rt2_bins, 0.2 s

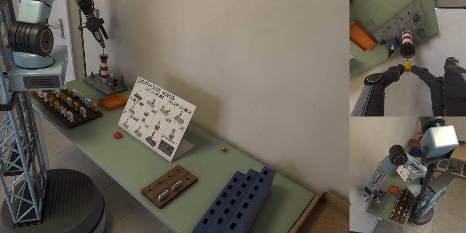R 361 598 297, 34 3 -94, 0 100 3, 13, tips 0 -19 176, 30 103 173, 0 17 178, -30 95 176. Base. Camera 331 -1312 951, 24 81 -54, 97 -24 8

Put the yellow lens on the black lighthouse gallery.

0 128 128 117 128 128 128 255 128 128 128 128 128 128 128 128 128 128 128 128 128 128 128
